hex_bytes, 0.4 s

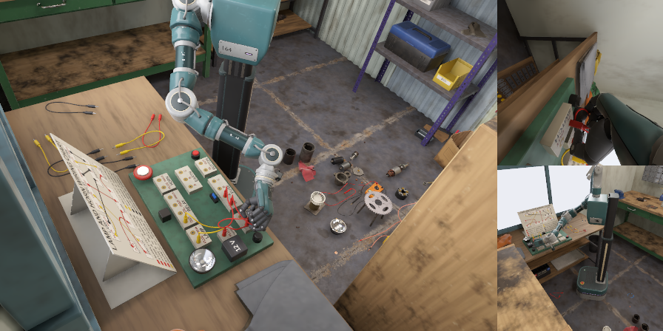R 120 953 616, -66 60 -45, 56 0 -83, 11, tips 17 29 106, 18 65 108, 6 44 75, -10 40 66, -21 40 59. Base. Camera 1791, 10 74 67, 99 -14 0

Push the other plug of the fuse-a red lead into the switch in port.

81A8137B9800800800E2B8008008008008008007F680C8018008008008027F380D800800800
